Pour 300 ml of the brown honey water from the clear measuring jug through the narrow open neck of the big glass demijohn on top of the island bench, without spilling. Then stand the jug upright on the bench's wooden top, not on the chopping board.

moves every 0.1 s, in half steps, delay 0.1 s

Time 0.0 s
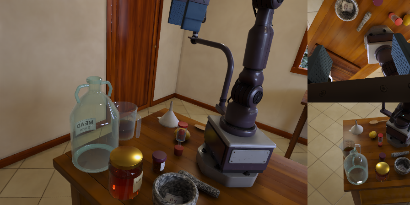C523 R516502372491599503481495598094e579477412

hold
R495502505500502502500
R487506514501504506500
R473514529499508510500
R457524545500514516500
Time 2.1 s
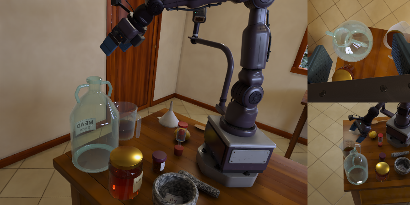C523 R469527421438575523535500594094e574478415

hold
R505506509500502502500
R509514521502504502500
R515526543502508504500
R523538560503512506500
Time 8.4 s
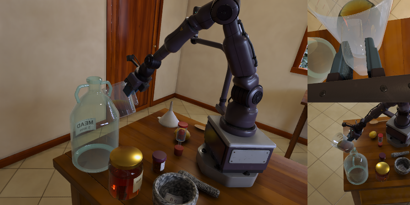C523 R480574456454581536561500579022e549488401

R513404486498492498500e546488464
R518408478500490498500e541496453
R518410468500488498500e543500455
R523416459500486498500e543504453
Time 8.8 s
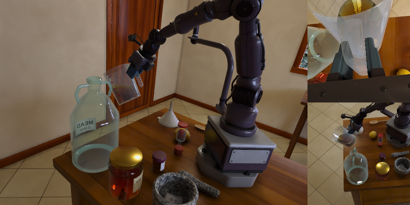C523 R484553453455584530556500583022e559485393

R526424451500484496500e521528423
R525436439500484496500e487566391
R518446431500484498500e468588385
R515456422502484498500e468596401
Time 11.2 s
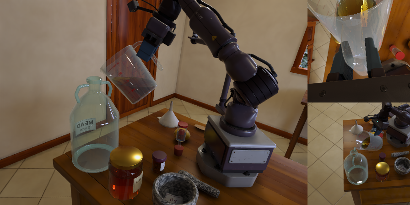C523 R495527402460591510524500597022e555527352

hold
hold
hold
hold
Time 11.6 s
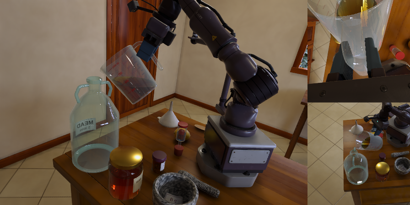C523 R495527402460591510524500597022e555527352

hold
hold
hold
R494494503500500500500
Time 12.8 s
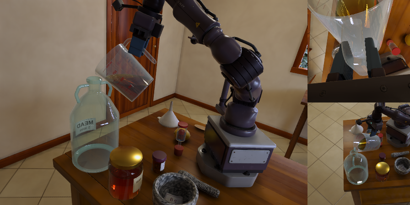C523 R488525405474596506522500598022e549519360

R496492504498496496500e504476514
R498490504500496496500e505478511
R500490502500498496500e505480511
R500490502500498496500e501484510
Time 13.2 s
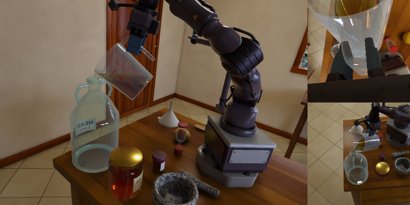C523 R487524406479598504519500598022e549514363

R500490504500496496500e499488510
R500492504500496496500e499486512
R500492504500498496500e501484512
R500490504498498496500e504482514
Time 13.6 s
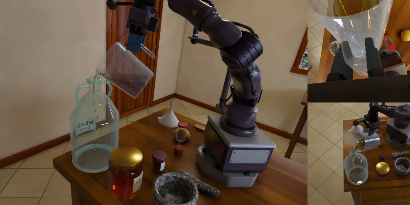C523 R487523407483598503517500599022e549511365

R498490504498496496500e504480516
R498492502500496496500e506482513
R500494504e505484511
R500494504500498500500e507484509
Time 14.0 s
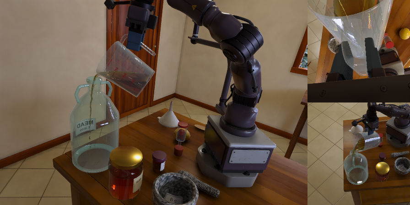C523 R487522408486599502515500599022e549507368

R500494502500496498500e507484511
R498494502e503488510
R498494504500498500500
R498496504500496500500
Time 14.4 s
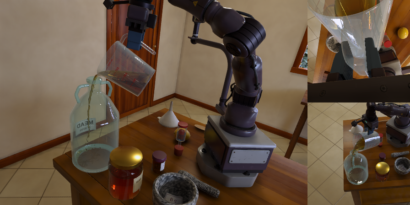C523 R487522408488599502513500599022e551505370

R498496504500496498500
R498494502
R500492502500498500500
R500494504500496500500
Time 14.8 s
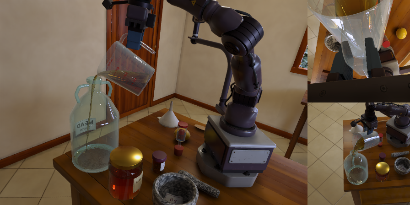C523 R487522409489599501511500599022e550504371

R498494504500496498500e505488509
R498494504e508482513
R500494504500498500500e507484511
R500496502500496500500e503490508
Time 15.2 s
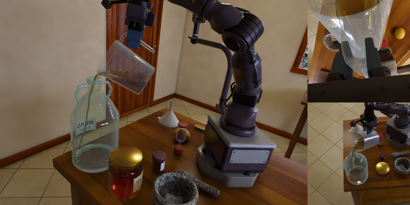C523 R486521410490599501509500600022e550502373

R498496502500496498500e499496506
R498494504e497496506
R498494504500498498500
R498494502500496498500
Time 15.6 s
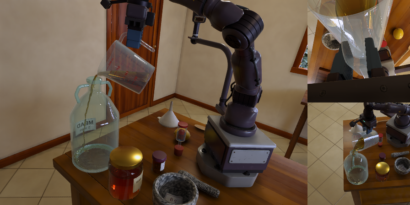C523 R486521411491600501506500600022e550501374

hold
R500494504500498500500
R498494504500496500500e505488509
R498494504500496498500e506484513
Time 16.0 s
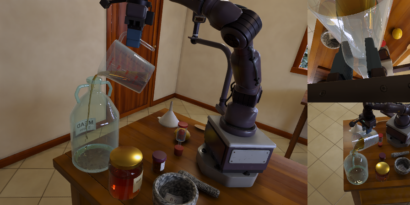C523 R486521411492600500504500600022e550500375

Re506486513
R498496504500498498500
R498496502500496500500
R498494504500496500500
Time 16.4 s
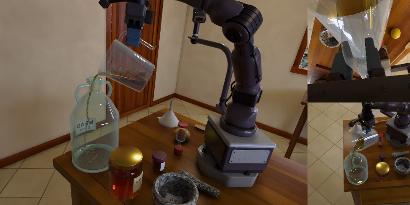C523 R486521412494600500502500600022e551498377

R500494502500496498500
R498494502
R498496504500498498500
R498496504
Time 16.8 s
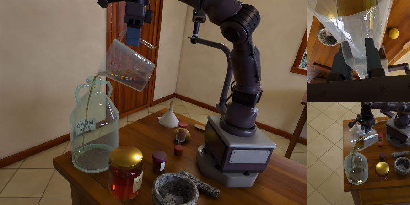C523 R485520412495600500499500600022e550498378

R498496502500496500500
R498494502500496500500
R498494504500498498500
hold
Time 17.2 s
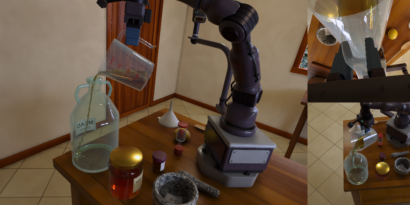C523 R485520413495600500497500600022e549498379

hold
hold
hold
hold
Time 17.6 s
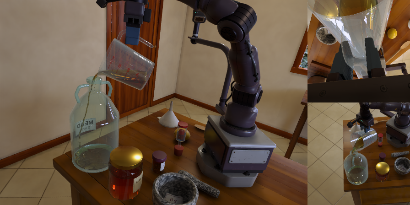C523 R485520413496600500497500600022e549498380

hold
hold
R500496500500498500500
R498496502500496498500
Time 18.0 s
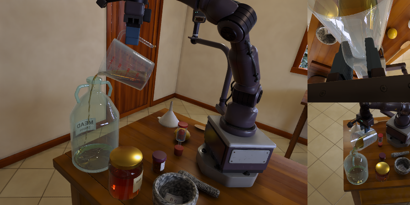C523 R485520413496600500497500600022e549498380

hold
R498496504502498498500
R498494504502496498500
hold
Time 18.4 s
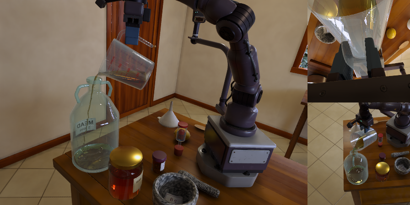C523 R485520414498600500495500600022e548498381

R498494502500498500500
R498496502500496498500
R498496502
R498496502500498498500
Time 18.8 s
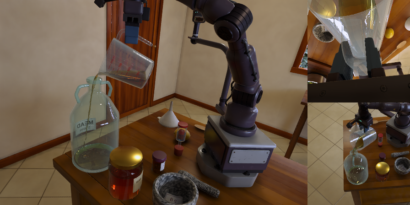C523 R484519415499600500492500600022e547498382

R498494504500498500500
R498494504500496498500
R498496502500496498500
R498496502
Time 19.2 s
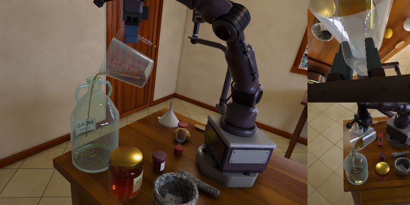C523 R484519415500600500490500599022e546498383

R496496502500498500500
R498496502500496498500
R498496502
R498494502502498498500
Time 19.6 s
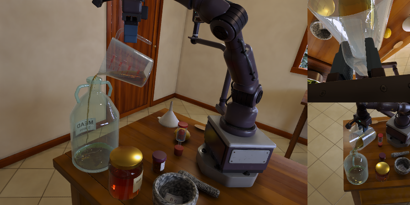C523 R483519416501600500487500599022e545498384

R496494502502496498500
R496496502500496496500
R498496502500498496500
R498494502502498498500
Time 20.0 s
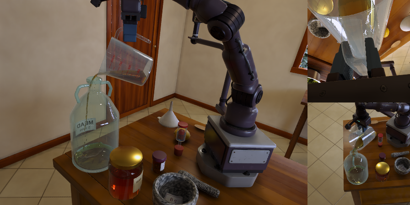C523 R483518416503600500485500599022e544498385

R496494504502496498500
hold
R496496502500498498500
R496494502500496496500
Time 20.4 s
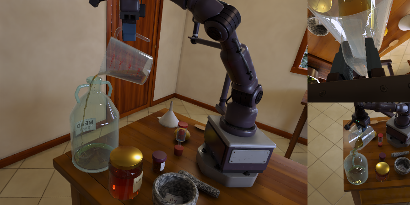C523 R482518417505600501483500599022e542498386

R496494502
R496494500502498498500
R496496502502498498500
R496496502502496496500
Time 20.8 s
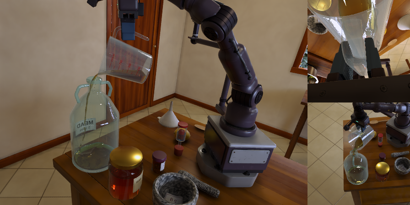C523 R481517417507600501481500598022e540499388

R496494502500496496500
hold
R496496500502498498500e499494512
R496496500502496496500e502492516
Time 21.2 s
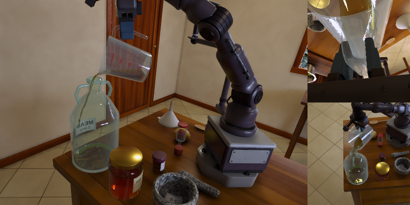C523 R480517418509600502479500598022e539499390

R496494502e500492516
R496494502500498498500e499494512
R496496502500496498500e499496512
R498496502500496498500e501496510
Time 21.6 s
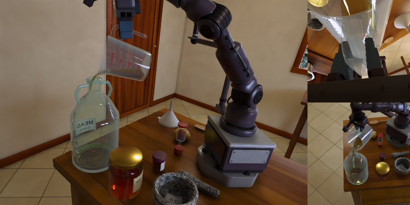C523 R480516418512599503477500597022e539498393

R498496502e501496510
R496496502502498498500e499496510
R496496502500496498500e499498510
R498496500500496498500e499498508
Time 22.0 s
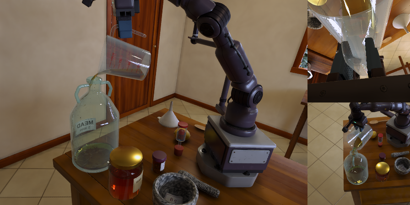C523 R479516419513599504474500597022e539497395

R498496500e501496508
R498496502500498498500e501498508
R498498502500496500500e499498506
R498498502
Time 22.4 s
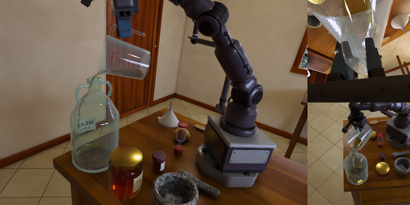C523 R478516419513599504472500596022e538497397

R498498502500498500500
R500498502500496500500
R504504504499496506500
R511508507496496515500
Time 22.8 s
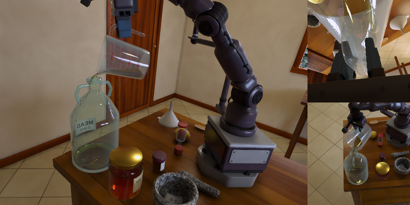C523 R478516419513599504470500595022e538497397

R517514510491496523500
R524520515489494529500
R526524517488492532500
R524524517488490532500e580462509
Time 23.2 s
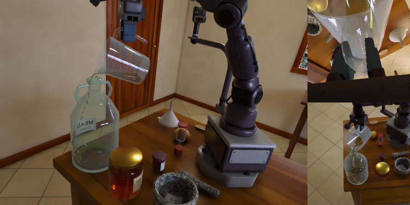C523 R481519422496600499466500594022e551489394

R520522518487490530500e563472509
R518518518489492525500e552478516
R514512516492492519500
R508506513493492513500
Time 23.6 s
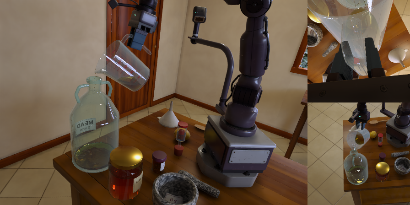C523 R486525425473596489460500592022e566482397

R503502508
R500498502498498502500
hold
hold
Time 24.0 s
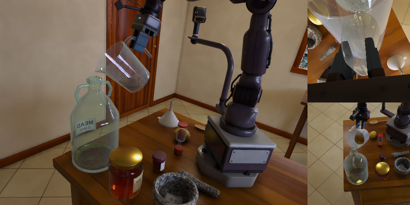C523 R487526427469594485456500590022e569481400

hold
hold
hold
hold
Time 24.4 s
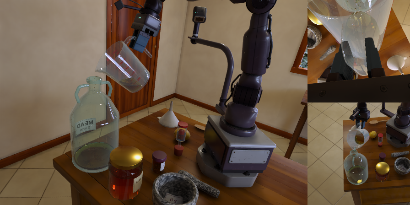C523 R487526427469594485456500590022e569480400

hold
hold
hold
hold
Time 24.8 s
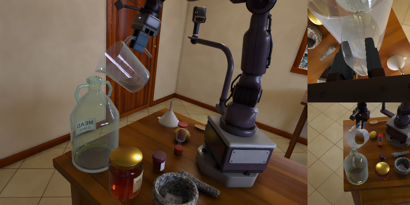C523 R487526427469594485456500590022e569481400

hold
R500498502498500502500
hold
hold
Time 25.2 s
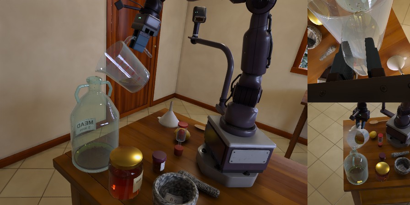C523 R487526427468594484456500590022e569480400

hold
R501500506500500502500
R502504516500502504500
R502512532497502506500
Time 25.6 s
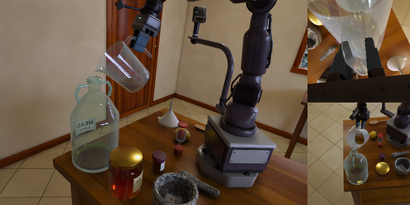C523 R487526428468593484456500590022e569480400

R502518548495502509500
R504528566495502511500
R505540576494504515500
R509552579492506519500
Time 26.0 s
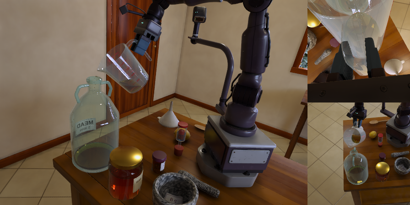C523 R487531438462591482458500591022e568480405

R513560577492506521500
R518570568491508523500
R523578560491510525500
R525584545491510525500
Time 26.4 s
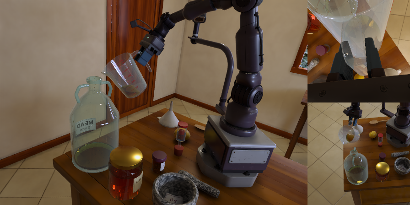C523 R490545454447582479462500593022e563480411

R528588533491510525500
R527594523491510527500e435530528
R524594517491512527500
R521596512491512527500
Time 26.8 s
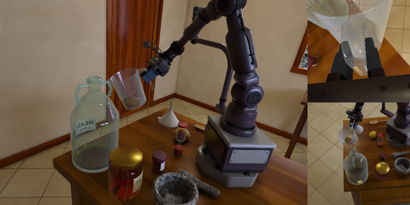C523 R496564462430568478470499595022e553484418

R517596504491514527500
R512596497493514527500
R507596489495514525500
R504590485496514521500
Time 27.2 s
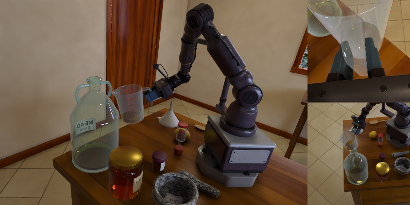C523 R499586463416551483480500598022e534498429

R502578486496512519500
R503560488498510516500
R501546492497506512500
R500530496499502506500
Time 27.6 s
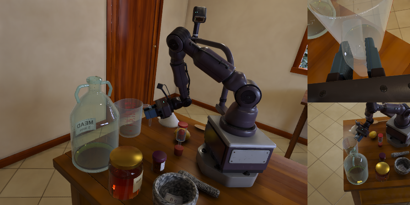C523 R500603460408538491490500599022e523517439

R500516498
R500506498
hold
hold
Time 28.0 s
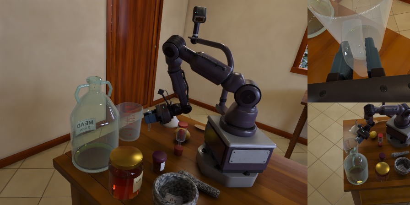C523 R500607459407535491491500600022e521523441

R500498500500500500500
hold
hold
hold
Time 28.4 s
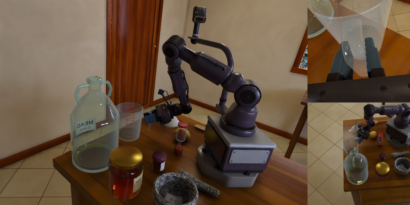C523 R500607459407535492491500600022e521523441

R500500500500500500535
hold
hold
hold
